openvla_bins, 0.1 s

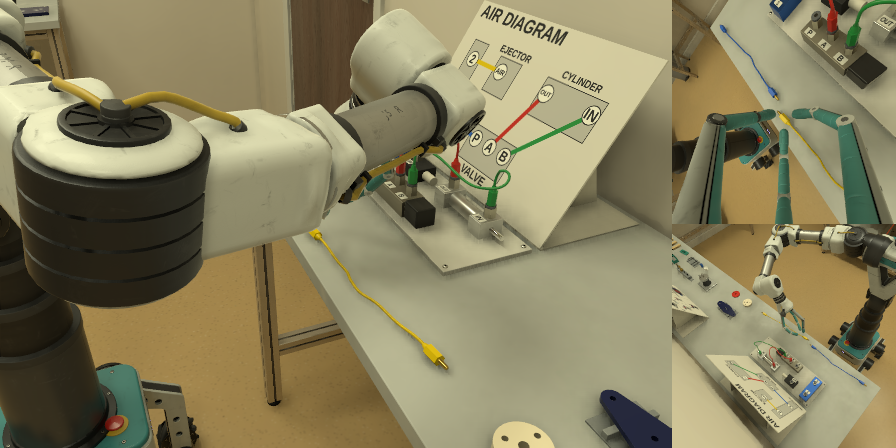R -5 -40 856, -24 44 87, 56 79 -25, 29, tips 0 -21 199, 18 10 199, -18 11 200. Base. Camera 494, 0 -85 -52

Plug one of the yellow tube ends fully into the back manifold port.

126 134 133 128 128 134 43 128 128 128 128 128 128 128 128 128 128 128 128
